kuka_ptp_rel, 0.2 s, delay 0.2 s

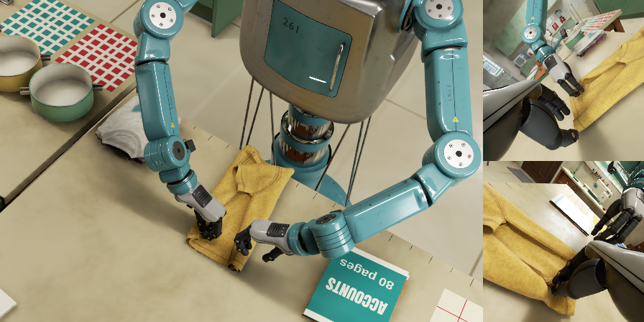R joints 83 7 -118 53 -39 35 107, 519 16 799, 0 2 -100, 3 100 2, 0, tips 15 37 126, 21 49 125, 4 51 126. L joints 66 38 -75 70 114 -52 -69, 540 152 860, 3 -17 -98, -18 97 -17, 28, tips 15 -25 124, 21 -68 125, 4 -68 125. Torso joints 323. Base. Camera 1328 477 2166, -57 -29 -77, -54 84 9

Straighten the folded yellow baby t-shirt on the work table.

R: PTP_REL {A1 1.06, A2 0.58, A3 -0.85, A4 1.86, A5 -0.14, A6 -1.76, A7 2.20}
R: SET_thumb({thumb_x 1.2, thumb_y 12.3, thumb_z -5.6})
R: SET_index({index_x -1.1, index_y -7.5, index_z -3.4})
R: SET_middle({middle_x -0.3, middle_y -4.7, middle_z -2.6})
L: PTP_REL {A1 0.00, A2 0.04, A3 -0.02, A4 0.11, A5 -0.03, A6 0.04, A7 0.07}
